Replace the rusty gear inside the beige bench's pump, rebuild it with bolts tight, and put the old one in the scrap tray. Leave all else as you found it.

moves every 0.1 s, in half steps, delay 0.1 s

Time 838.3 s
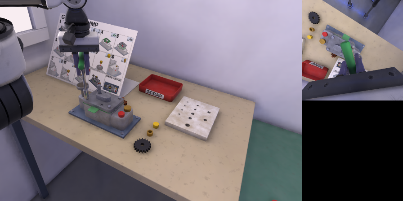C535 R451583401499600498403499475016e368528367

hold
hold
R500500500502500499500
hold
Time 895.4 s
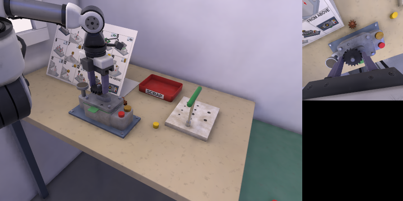C535 R462598404501600500579500439055e376527377

hold
hold
hold
hold
R500500500500500500515
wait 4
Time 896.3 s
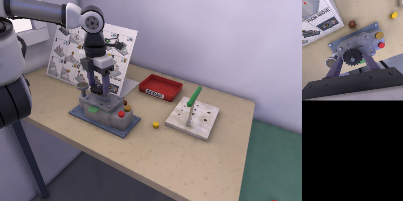C535 R462598404501600500579500439069e376527376

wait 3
R500494500
R500488500
R500480500498502501500
R500472500
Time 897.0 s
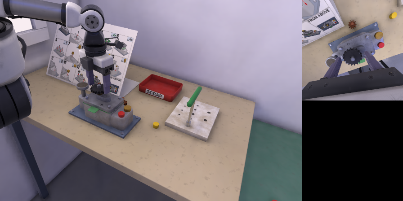C535 R462597404501600500579499439070e376527376

R503462501
R507458500501500502495
R523468495501498502500
R545482489500496500489
